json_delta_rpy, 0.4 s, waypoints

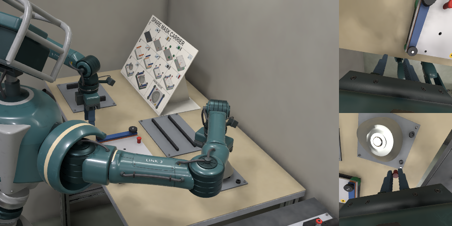R 487 -332 82, 1 0 -100, 13 -99 0, 16. L 391 126 91, 0 0 -100, -44 -90 0, 43. Base. Camera -585 -1004 1002, 68 54 -50, 65 -76 6

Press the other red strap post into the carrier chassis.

{"right": {"position": {"x": -44.2, "y": 135.2, "z": 12.5}, "rotation": {"roll": -0.1, "pitch": 0.6, "yaw": 12.4}, "grip": 0.00}, "left": {"position": {"x": 0.0, "y": 17.7, "z": -0.1}, "rotation": {"roll": -0.1, "pitch": 0.2, "yaw": 2.4}}, "base": {"forward": 0.1, "left": 0.0, "turn_left": 0.0}}
